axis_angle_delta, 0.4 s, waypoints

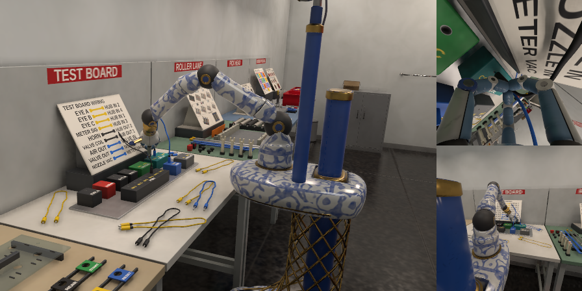R 689 -82 102, 34 -57 -75, 37 -65 66, 2, tips 0 -9 130, 6 1 134, -11 3 133. Base. Camera -202 1513 597, 31 -92 -25, -94 -33 5

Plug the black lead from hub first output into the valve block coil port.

position: -0.7 0.3 -0.2; rotation: 0.82 0.57 0.00 5.7; gripper: 0.3; thumb: 0.0 0.9 -0.7; index: -2.1 -1.0 -2.0; middle: 2.0 -0.9 -1.7
base: 0.0 0.0 0.0
